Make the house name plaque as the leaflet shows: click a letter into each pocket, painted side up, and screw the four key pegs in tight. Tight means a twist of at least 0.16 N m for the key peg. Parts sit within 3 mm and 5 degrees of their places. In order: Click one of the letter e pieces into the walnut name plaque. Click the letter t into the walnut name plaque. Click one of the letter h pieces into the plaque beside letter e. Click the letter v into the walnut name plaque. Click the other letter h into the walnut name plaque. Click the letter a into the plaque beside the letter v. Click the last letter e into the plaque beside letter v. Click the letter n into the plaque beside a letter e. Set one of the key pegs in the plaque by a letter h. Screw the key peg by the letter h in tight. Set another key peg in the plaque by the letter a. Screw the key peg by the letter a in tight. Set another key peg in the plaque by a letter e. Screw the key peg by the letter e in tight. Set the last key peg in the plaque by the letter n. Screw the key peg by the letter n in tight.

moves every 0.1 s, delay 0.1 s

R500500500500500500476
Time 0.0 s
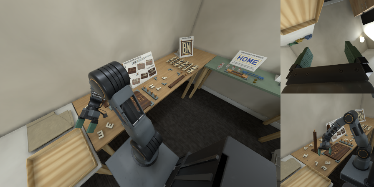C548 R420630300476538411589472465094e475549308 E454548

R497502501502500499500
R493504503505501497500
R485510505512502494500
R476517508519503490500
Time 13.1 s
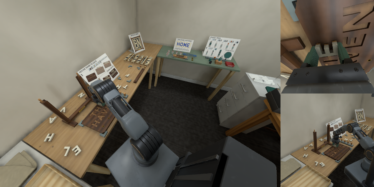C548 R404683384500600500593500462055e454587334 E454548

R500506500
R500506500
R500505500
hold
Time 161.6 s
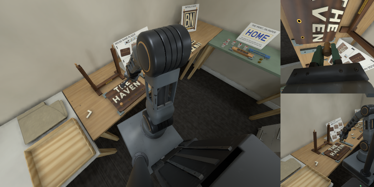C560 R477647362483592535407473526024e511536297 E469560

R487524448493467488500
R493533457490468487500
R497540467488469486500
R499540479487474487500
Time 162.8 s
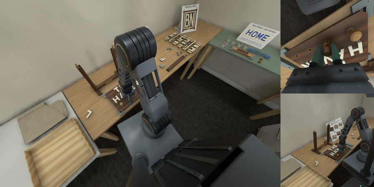C560 R474672340500600500409500458024e495545313 E469560

R500504501
R500506501500501500500
R500506501
R500505500
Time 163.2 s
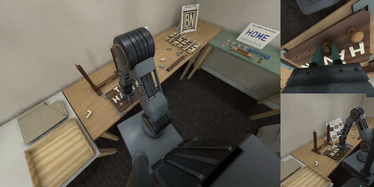C560 R474674340500600500409500459024e494545314 E469560

R500504500
R500503500
R500502500500504500500
R500502500500523500500
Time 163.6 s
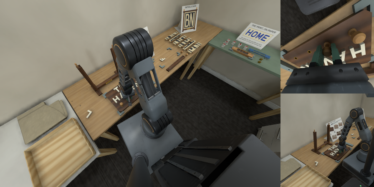C560 R474675340500600500408500461024e493547316 E469560

R500502500500544500500
R500502500500555500500
R500502500500557500500
R500502500500556500500
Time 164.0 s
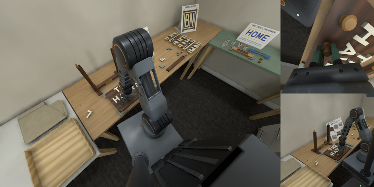C560 R474675340500600501405500532024e493547316 E469560

R500502500500557500500
R500502500500557500500
R500503500500557500500
R500503500500557500500
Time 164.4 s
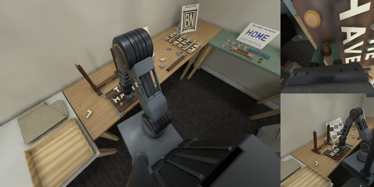C560 R474675340500600500460500592024e493547316 E469560

R500503500500557500500
R500503500500557500500
R500503500500557500500
R500503500500557500500
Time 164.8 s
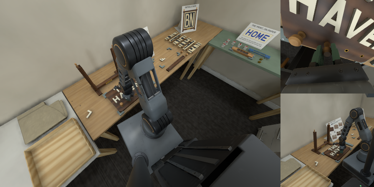C560 R474675340500600500531500595024e493547316 E469560

R500503500500558500500
R500503500500557500500
R500503500500557500500
R500503500500557500500
